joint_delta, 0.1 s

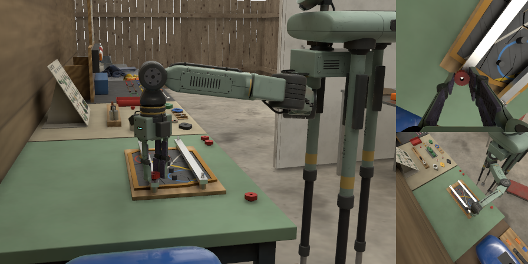R joints -67 103 87 68 -101 -97 -128, 756 325 65, 0 0 -100, -82 -57 0, 30. Torso joints 618. Base. Camera 865 1446 428, -19 -96 -22, -98 20 0

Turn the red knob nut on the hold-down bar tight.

R501494491502507494781492 B500500500
